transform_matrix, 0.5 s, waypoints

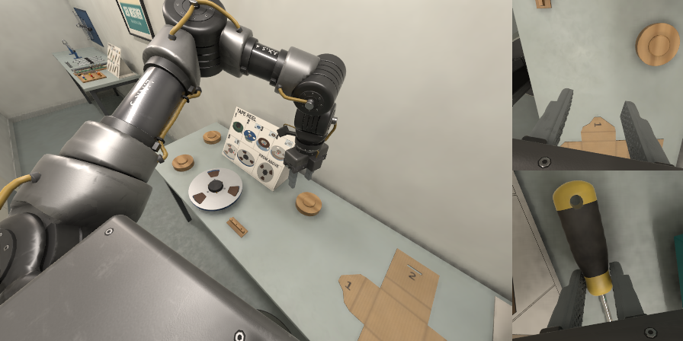R 369 -667 36, 1 2 -100, -96 26 0, 27. L 499 104 337, -1 -3 -100, 87 -50 0, 52. Base. Head 30 46. Camera 120 40 750, 60 35 -72, 50 -87 0
right matrix: -0.263 -0.965 0.006 0.369 -0.965 0.263 0.017 -0.667 -0.018 -0.001 -1.000 0.036; gripper: 0.027
left matrix: 0.499 0.867 -0.011 0.499 0.866 -0.499 -0.026 0.104 -0.028 0.003 -1.000 0.337; gripper: 0.052
base: 0.000 0.000 0.000
head: 0.522 0.804

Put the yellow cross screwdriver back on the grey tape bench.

right matrix: -0.262 -0.965 0.006 0.369 -0.965 0.262 0.017 -0.666 -0.018 -0.002 -1.000 0.031; gripper: 0.000
left matrix: 0.499 0.867 -0.014 0.500 0.866 -0.499 -0.024 0.103 -0.028 -0.001 -1.000 0.337
base: 0.000 0.000 0.001
